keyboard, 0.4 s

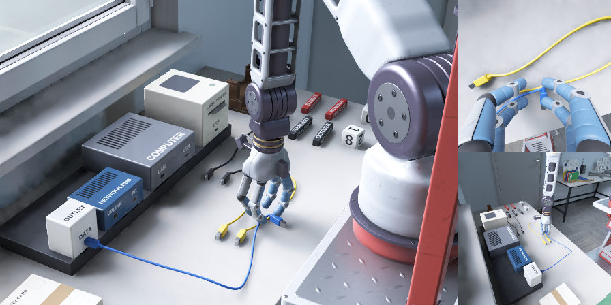R 93 892 1276, 0 100 0, 76 0 65, 24, tips 18 -20 146, 18 20 147, -18 19 146, -18 -20 147. Base. Camera 1661, 1 51 86, 100 -2 0

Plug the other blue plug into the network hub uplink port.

> d2 w2 middle 0 1 0
